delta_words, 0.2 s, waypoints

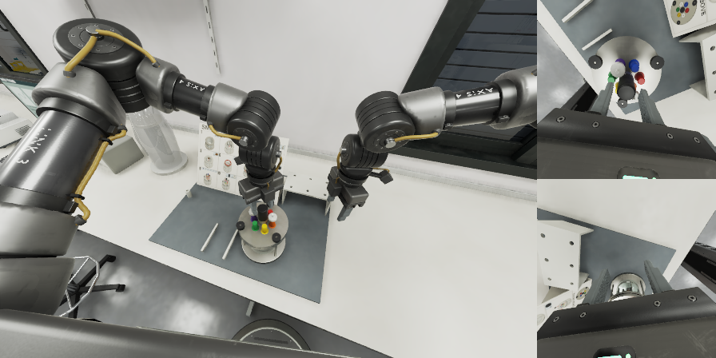R 202 443 312, 0 100 0, 19 0 -98, 60. L -18 442 313, 0 100 -1, 86 0 50, 44. Base. Camera 683, 0 72 70, 100 0 0

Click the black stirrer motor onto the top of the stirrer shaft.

R right 0 L left 15 up 24 away 20 tipaway 0 B500500500
